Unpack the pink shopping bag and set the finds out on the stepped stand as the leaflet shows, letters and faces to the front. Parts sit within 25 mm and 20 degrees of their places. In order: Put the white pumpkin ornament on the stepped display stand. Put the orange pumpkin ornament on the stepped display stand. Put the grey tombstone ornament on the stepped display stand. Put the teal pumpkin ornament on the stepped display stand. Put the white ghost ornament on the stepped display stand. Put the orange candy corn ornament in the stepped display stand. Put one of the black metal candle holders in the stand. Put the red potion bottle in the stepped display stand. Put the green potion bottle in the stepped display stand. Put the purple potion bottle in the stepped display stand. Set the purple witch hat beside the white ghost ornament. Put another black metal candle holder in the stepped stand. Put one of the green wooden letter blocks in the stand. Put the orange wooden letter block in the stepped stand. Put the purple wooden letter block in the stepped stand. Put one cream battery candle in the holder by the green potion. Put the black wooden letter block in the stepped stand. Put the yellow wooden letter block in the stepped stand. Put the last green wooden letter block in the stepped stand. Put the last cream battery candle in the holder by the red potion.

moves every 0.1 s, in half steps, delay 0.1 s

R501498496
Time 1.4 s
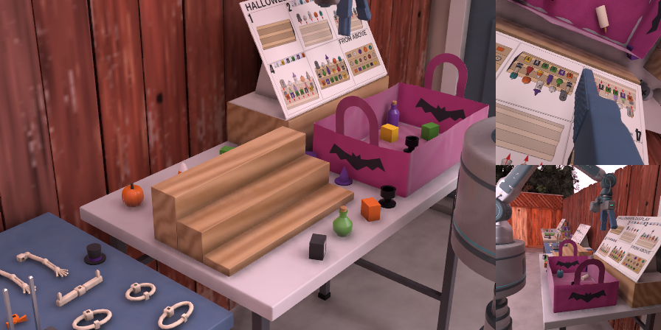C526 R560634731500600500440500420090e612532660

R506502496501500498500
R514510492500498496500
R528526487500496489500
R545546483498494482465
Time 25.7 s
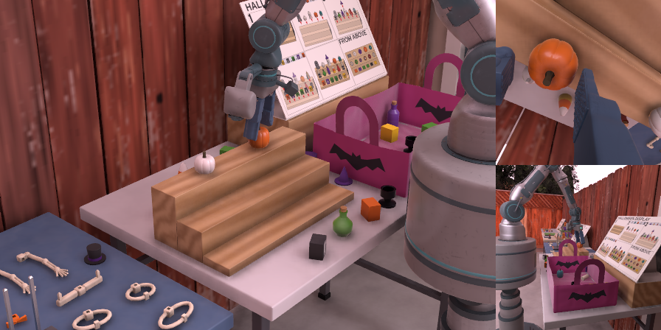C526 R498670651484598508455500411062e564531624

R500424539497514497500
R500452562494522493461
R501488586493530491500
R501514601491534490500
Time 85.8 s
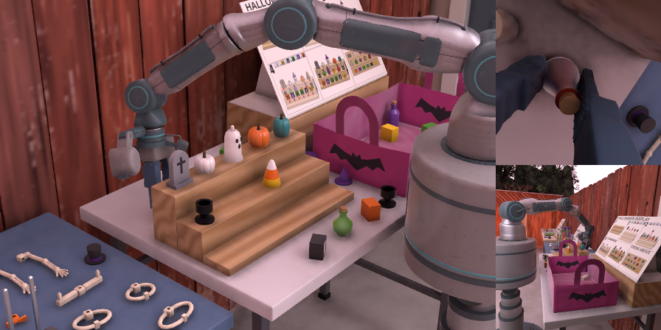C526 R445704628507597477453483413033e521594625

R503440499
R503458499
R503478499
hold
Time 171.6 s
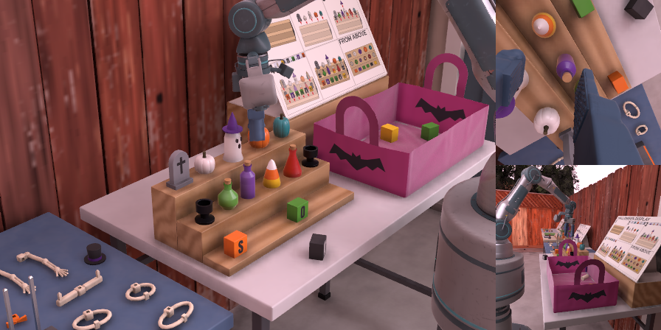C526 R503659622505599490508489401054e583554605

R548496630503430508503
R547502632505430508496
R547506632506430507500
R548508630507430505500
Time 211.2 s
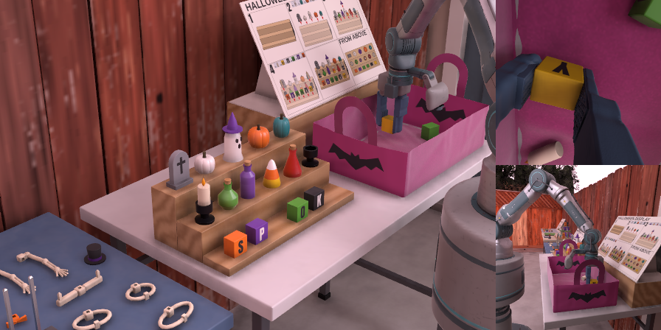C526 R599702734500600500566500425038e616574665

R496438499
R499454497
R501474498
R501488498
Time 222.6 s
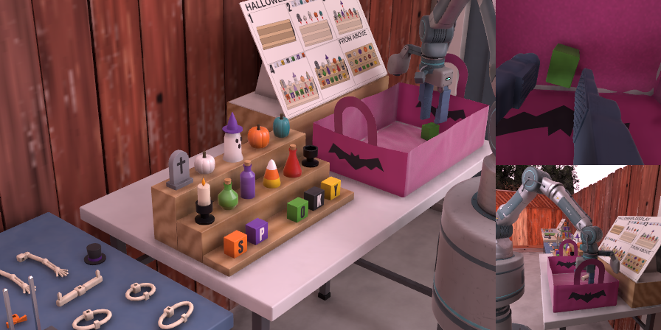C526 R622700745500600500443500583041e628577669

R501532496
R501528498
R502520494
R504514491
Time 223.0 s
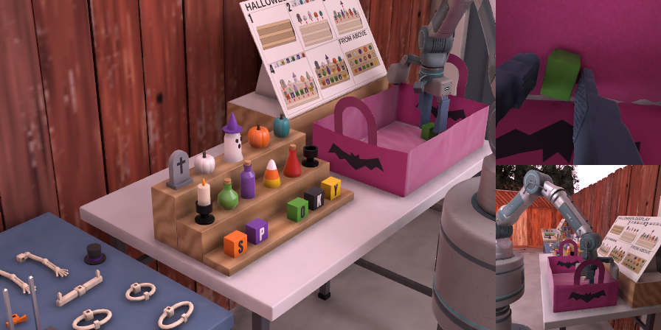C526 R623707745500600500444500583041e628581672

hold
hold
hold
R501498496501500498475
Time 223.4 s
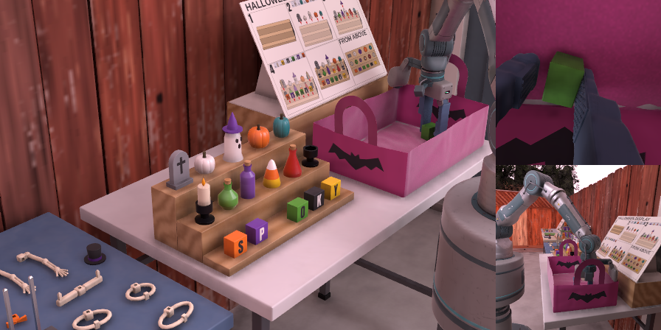C526 R623708744499600500444500583041e628581672

hold
hold
hold
hold
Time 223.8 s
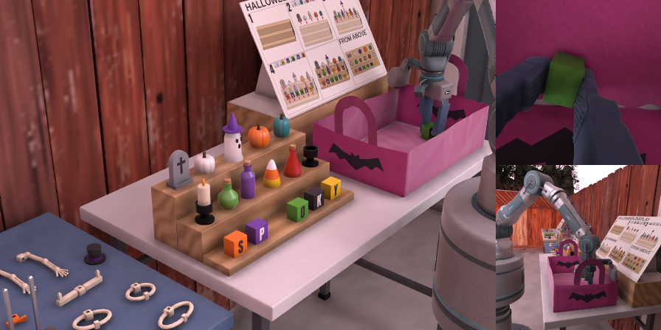C526 R623709744500600500444500583029e628581672

hold
R499490497
R498482499
R499464497
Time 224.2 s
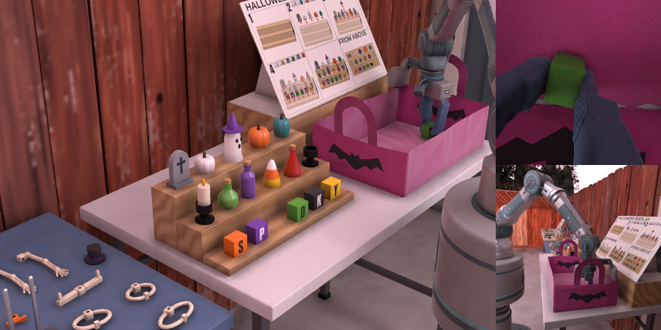C526 R623708744500600500444500583028e628581672

R501448498
R501432496
R501422498
R501428498
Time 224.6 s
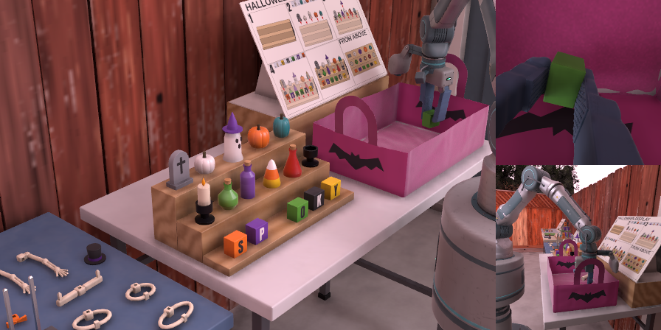C526 R623697744500600500444500583028e628576668

R501444498
R499466497
R499482497
hold
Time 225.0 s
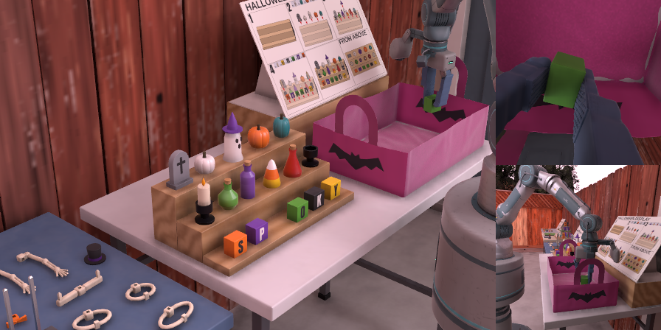C526 R623687744500600500444500583028e629571664

hold
R501498498
R501490498
R501478498
R499456497
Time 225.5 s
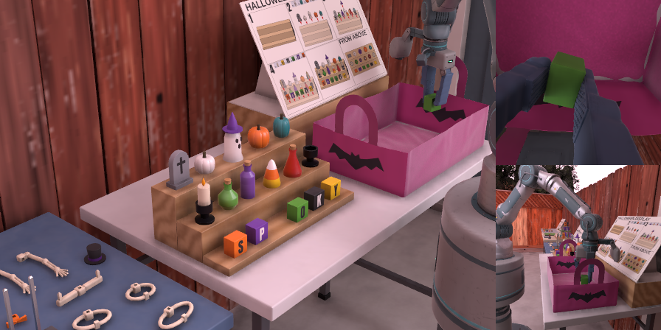C526 R623686744500600500444500583028e629571663

R498434495
R491418486499492502500
R479414470499480502500
R464422449500466500500
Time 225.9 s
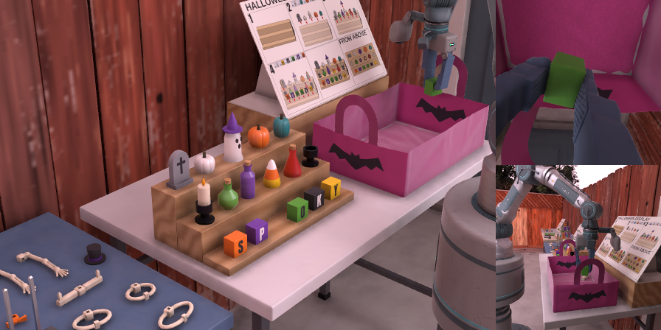C526 R622673742500600500441500581028e629566658

R448436428500452500500
R435452413500442500500
R429464402498434499500
R424470398498430499500
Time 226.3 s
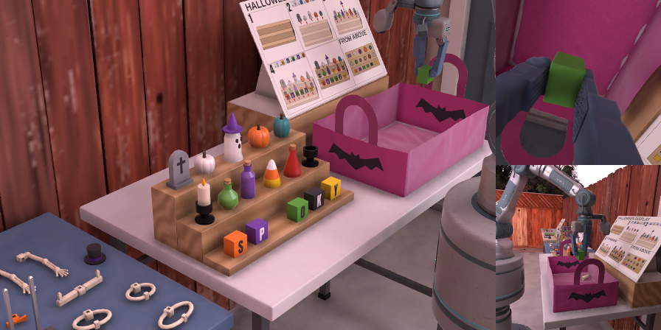C526 R610661727500600501416499554028e625555644

R422470397497430501500
R422470397497430501500
R425472396497430501500
R425472394497430501500
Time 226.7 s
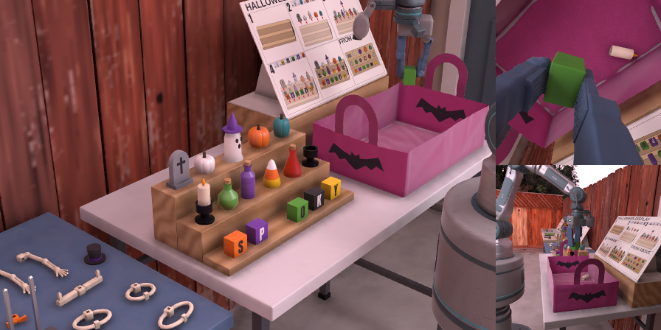C526 R594655707500600501400500506028e622547628

R422472392497430501500
R421470394497430501500
R424470398497428501500
R427472396497428501500
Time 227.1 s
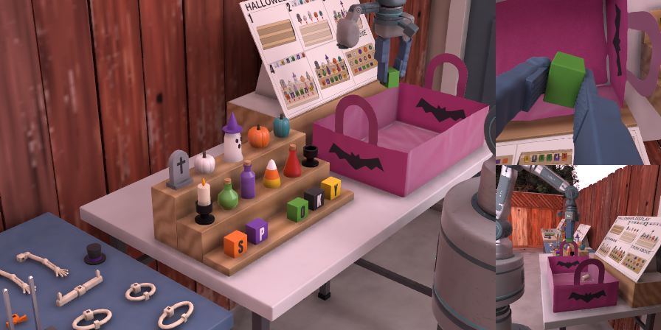C526 R578649685500600501410501457028e621543613

R425478396497428501500
R422490397497430501500
R422506397497430501500
R423524399497432501500
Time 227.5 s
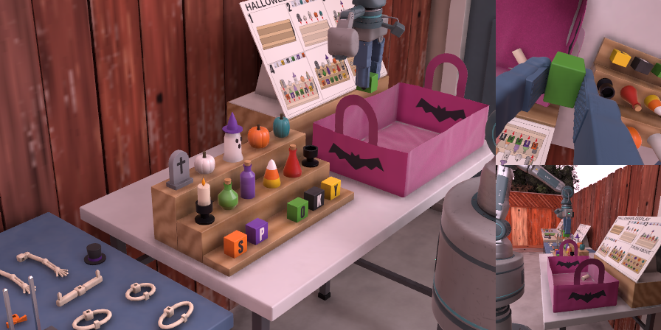C526 R562646664501600501443501418028e622541603

R426542403497434501500
R427554405497436501500
R431562407499438502500
R433566407499438502500
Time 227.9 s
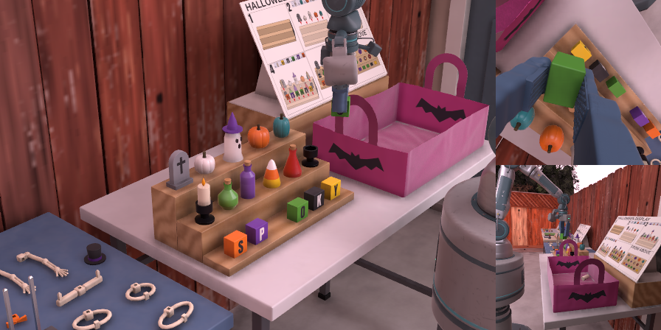C526 R547656644501600501487501401028e616541601

R432568409497438503500
R432566409497438501500
R433564407497438501500
R435564408499438502500
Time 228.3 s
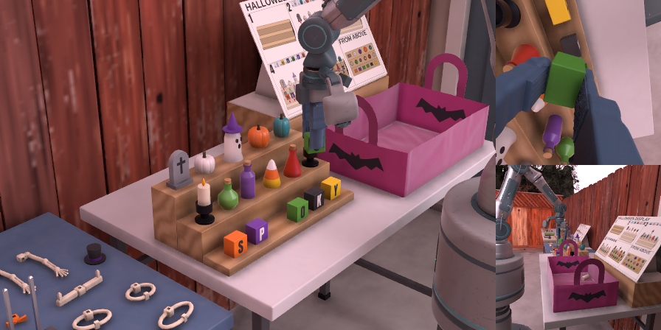C526 R532669626501600501531500405028e604544601

R436566415497440501500
R443566426497448501500
R451568438497458503500
R466568455499470504500
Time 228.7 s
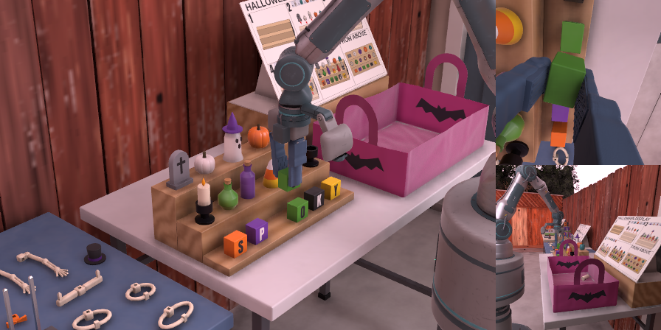C526 R520683609501600500566500425028e588551598

R480566473499480502500
R492560488499490502500
R499552497
R502540501
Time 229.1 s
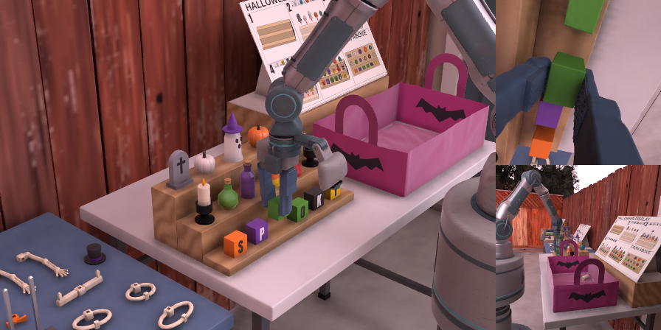C526 R516697604500600500575500434028e576557597

R502528501
R502516501
R502508501
R502504501
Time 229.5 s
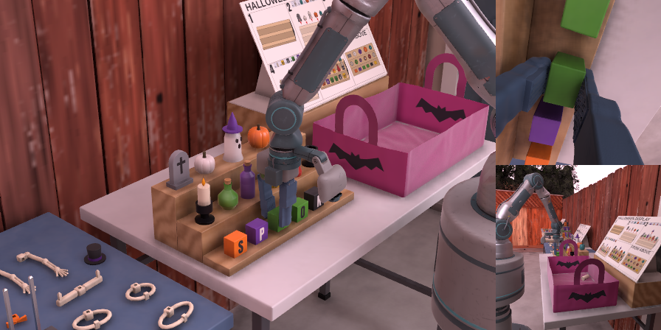C526 R516703604500600500575500434028e572561597

R502508501
R502510501500500500514
R502504501500500500507
R502504501
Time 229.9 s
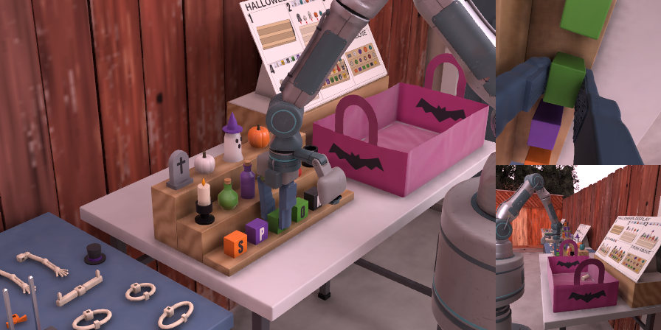C526 R516704604500600500575500434030e570562597

hold
hold
hold
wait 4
R504498501
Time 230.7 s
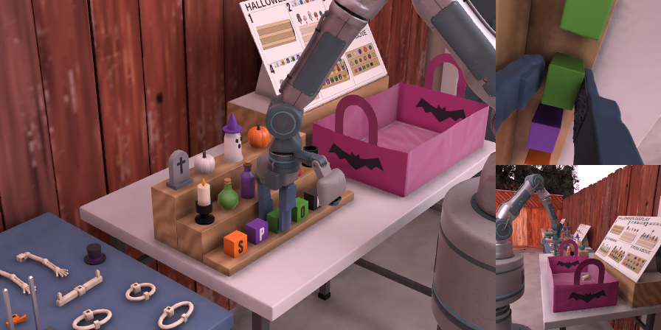C526 R515705604500600500575500434036e570562598

hold
hold
R504496501
hold
hold
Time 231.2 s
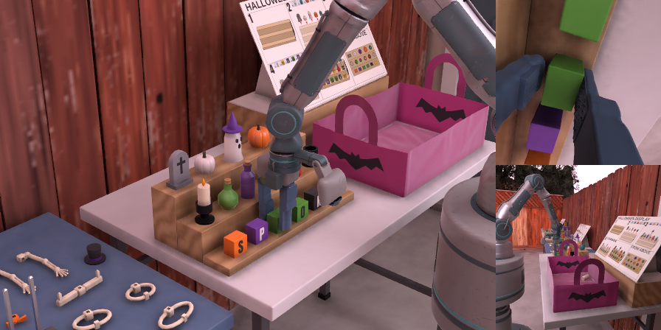C526 R516705604500600500575500434036e570562598

R503486497
R506470496
R506442496
R506420500
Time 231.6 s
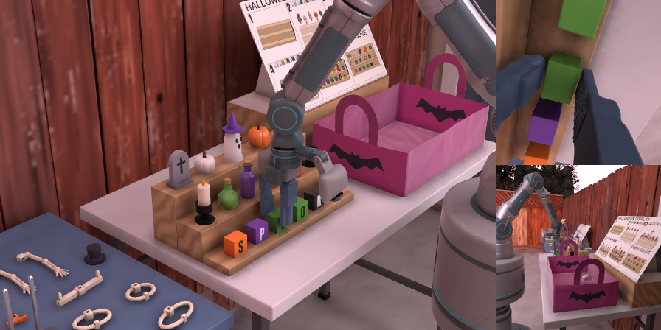C526 R516701604500600500575500434036e572560597

R510402513499504502500
R516396530497508503500
R527406551494512504500
R538422568492516505500
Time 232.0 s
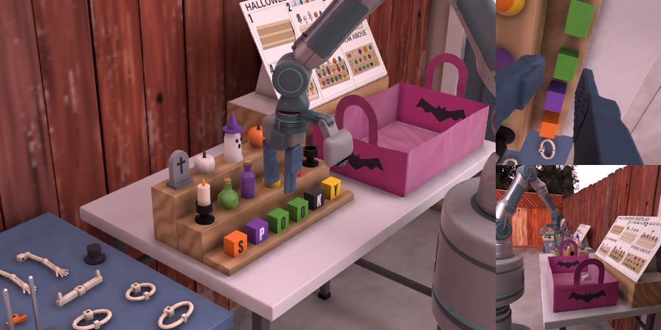C526 R519681608498600499572501431036e586552597

R546440586491522507500
R552448599490526509505
R558452606491526512500
R559450609491526512500
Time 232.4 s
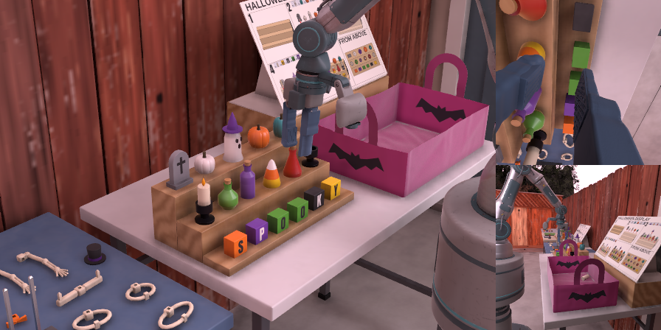C526 R528669626491599492560499420036e601546602

R558448606493526512500
R553446606495528513497
R554446605495528513500
R556450605495528513500
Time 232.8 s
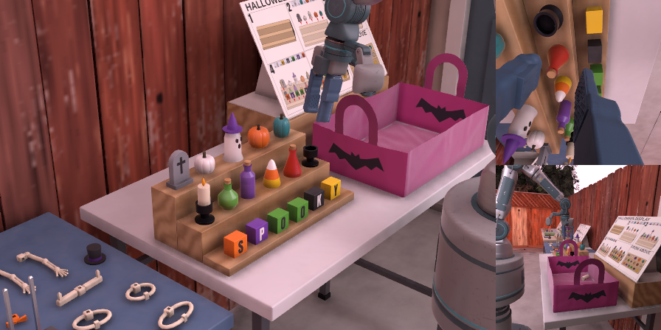C526 R539658648479597489544499410038e613542605

R558454606497526514500
R559458609499526514500
R558470610499528514500
R556486610499528514500
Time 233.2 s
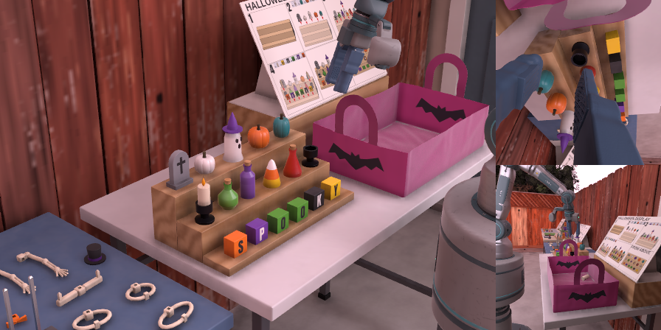C526 R551649670467594491527500404038e620542608

R553514602499526513500
R550540592499524513500
R547568585500522511500
R542588579500520511500
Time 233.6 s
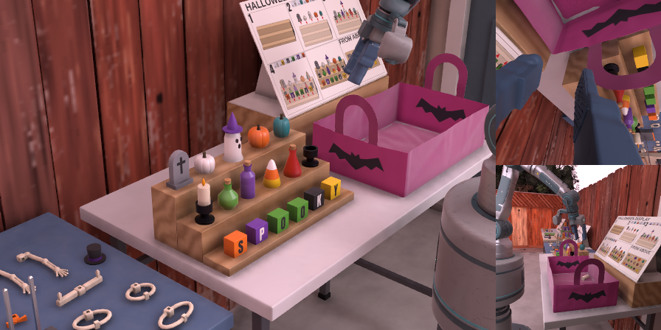C526 R562653691456590496509500400038e622544618

R535600565501518509500
R529604552502514507500
R523606535503510503500
R515604521501506503500
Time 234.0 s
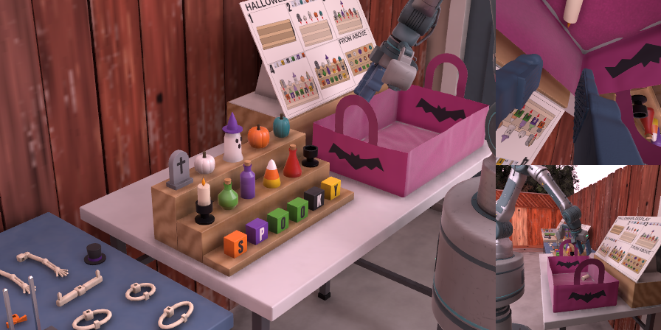C526 R569674704450587501498500400038e620551635

R508594507
R502582501
R501558496
R501538496
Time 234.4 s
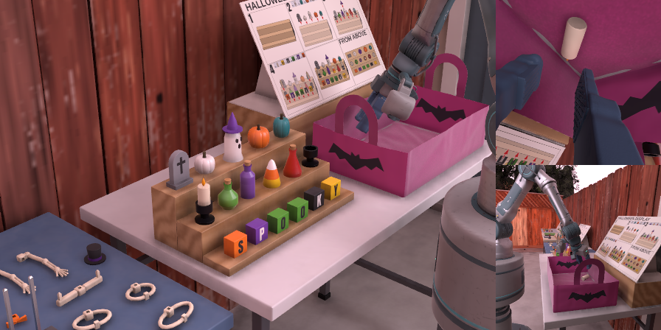C526 R570693706449586501496499400038e618560649

R501518498
R499508497
R499500497
hold
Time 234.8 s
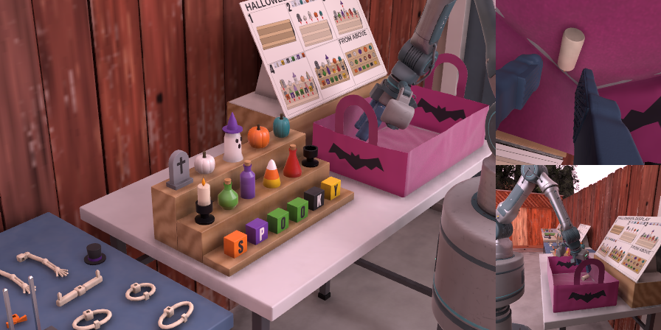C526 R570697706450586502496500400038e617563653

hold
R501498498
hold
hold
R500496496
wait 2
R499498497
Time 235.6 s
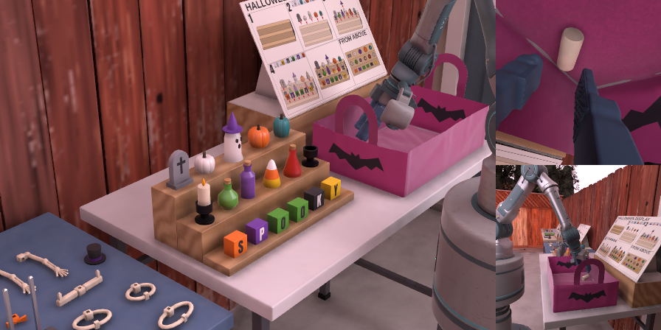C526 R570697706450586502496500400038e617563652

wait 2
R493508497
R486518497
R479530498
R478534500
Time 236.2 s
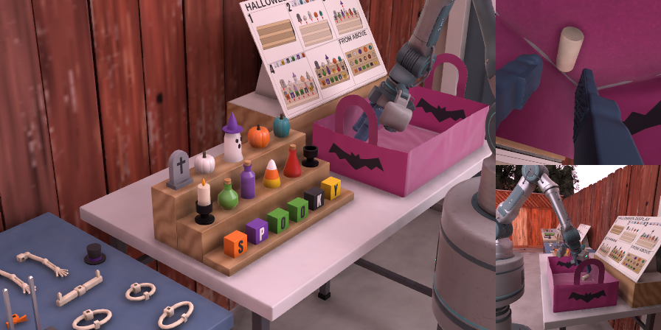C526 R569699706450586502496500400038e616564654

R477536499
R477534499
R482526502
R490518503
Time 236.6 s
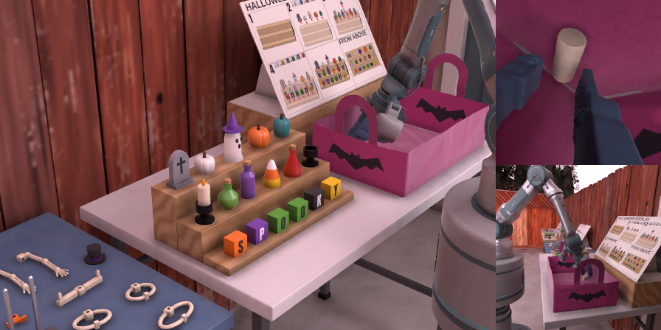C526 R564707706450586501496500400038e612569658

R497508503
hold
hold
R501496496500500500475
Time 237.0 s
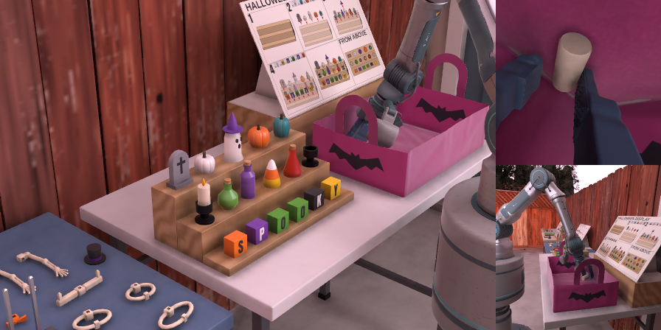C526 R562710707450586502496500400038e610572660

hold
hold
hold
hold
hold
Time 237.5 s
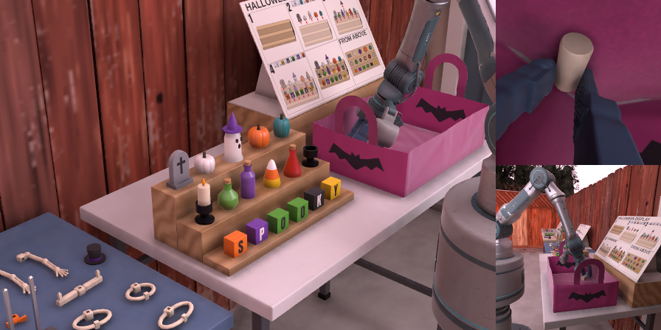C526 R562709707450586502496500400024e610571660

R499494497
R499486497
R499472497
R501454498
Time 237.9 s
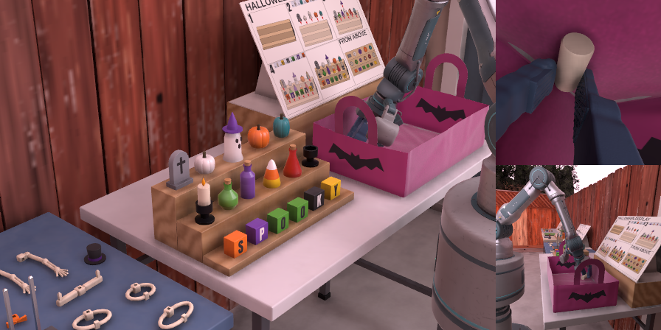C526 R562708707450586502496500400024e610571660

R503438499
R503428497
R500428496
R499440497
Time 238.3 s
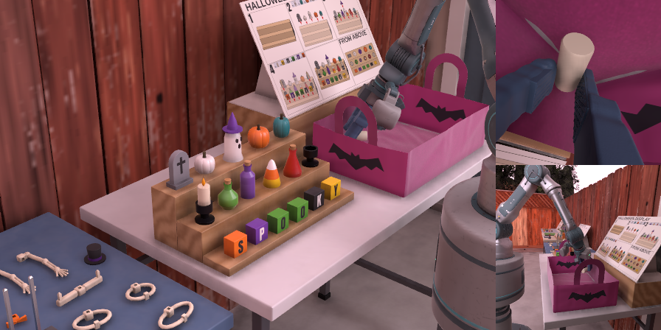C526 R563695707450586502496500400024e613564653

R499456497
R501476498
hold
hold
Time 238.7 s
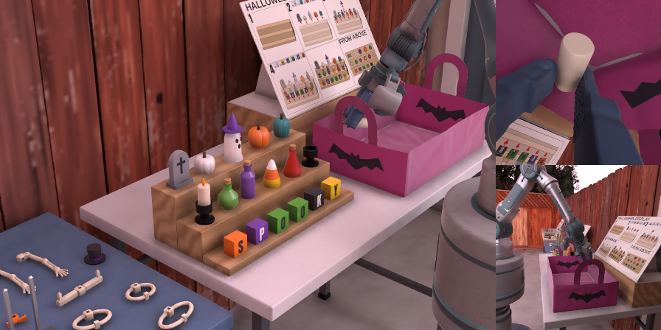C526 R563688707450587502496500400024e615559648

hold
R499484497
R500468496
R498442495
R495422490503498499500
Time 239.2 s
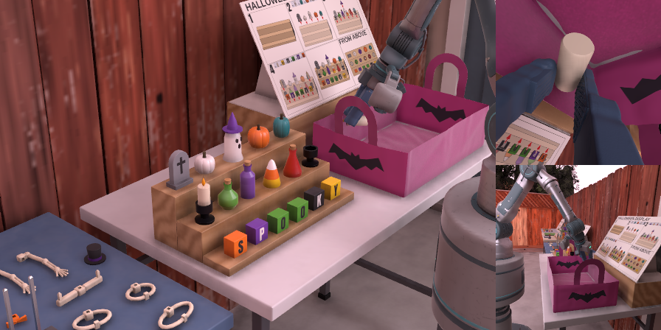C526 R562685707450586502496499400024e615558646

R492402476503490499500
R492392454503484499500
R492392432503476499500
R488400414503470499500
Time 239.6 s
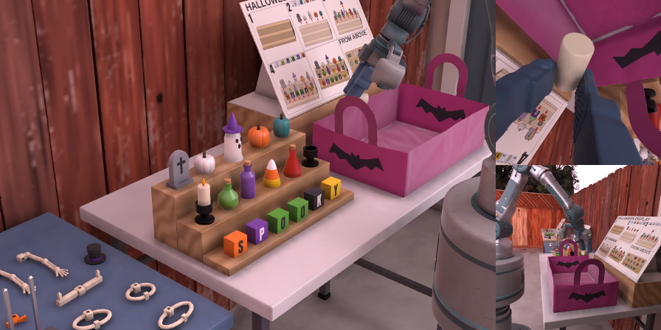C526 R561667702450587500502501400024e618550633

R483418399503462499500
R480436387503458499500
R477458377502454501500
R475476370502452501500
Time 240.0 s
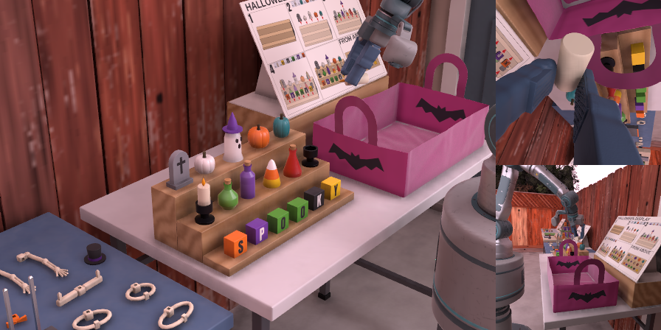C526 R558650683452587491526504404024e622543615

R476502368502450501500
R477524371500450500500
R478546375498452499500
R478558380498454499500
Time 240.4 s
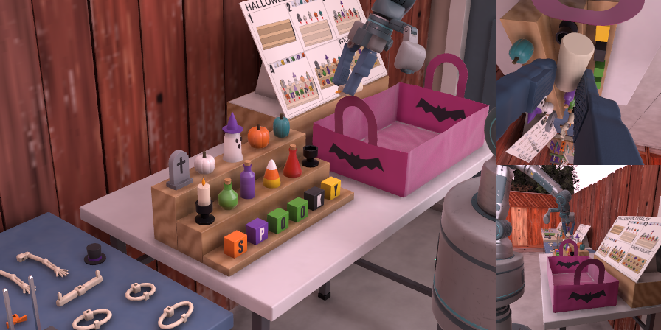C526 R553649657458588478557506418024e624541605

R478570384497456501500
R479576389496456500500
R482582392496456499500
R481582394496458499500
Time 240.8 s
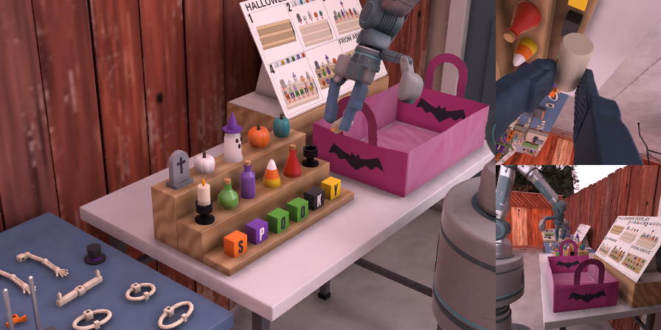C526 R548663633468588465580505440024e617542606

R484580391496458499500
R484578391496458499500
R484576393496458499500
R484574397496460499500
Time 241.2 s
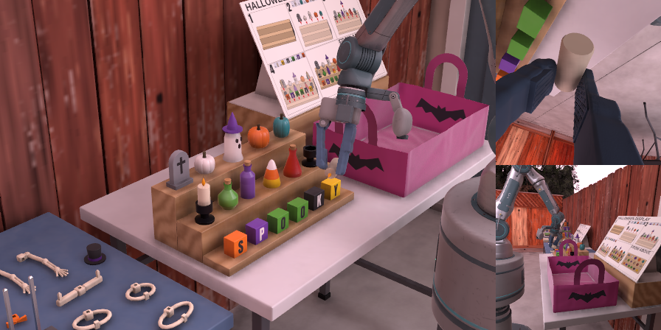C526 R544680611482588455594503467024e602546610

R488570405498464499500
R492566415498466499500
R494560431498472499500
R494556448498478499500
